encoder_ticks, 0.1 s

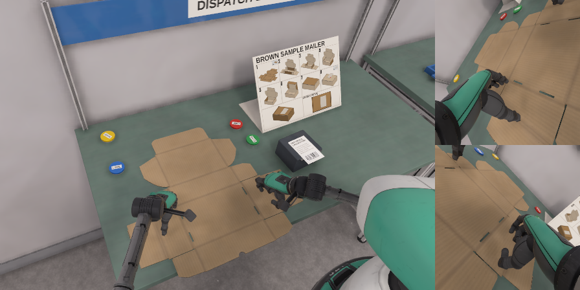R joints 10 43 -32 124 15 -67 42, 437 -155 904, 10 4 -99, 99 12 10, 25, tips 16 19 106, 16 75 108, 6 44 74, -10 40 66, -21 39 59. L joints 59 49 -69 92 72 -52 -5, 530 162 919, -5 3 -100, -72 69 6, 83, tips 15 0 126, 21 -96 126, 4 -100 126, -12 -99 122, -28 -100 105. Torso joints 341. Base. Camera 53 371 1834, 53 -41 -74, -55 -83 7
2157,2539,1685,3459,2214,1284,2524,25,16,19,106,16,75,108,6,44,74,-10,40,66,-21,39,59,2720,2608,1261,3092,2869,1456,1990,83,15,0,126,21,-96,126,4,-100,126,-12,-99,122,-28,-100,105,341,0,0,2048

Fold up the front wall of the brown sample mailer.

2103,2541,1665,3510,2139,1325,2545,25,16,19,107,16,74,108,6,44,74,-10,41,67,-21,39,59,2724,2577,1264,3065,2929,1446,1870,86,15,3,125,21,-96,125,4,-97,126,-12,-96,122,-28,-100,104,341,0,0,2048
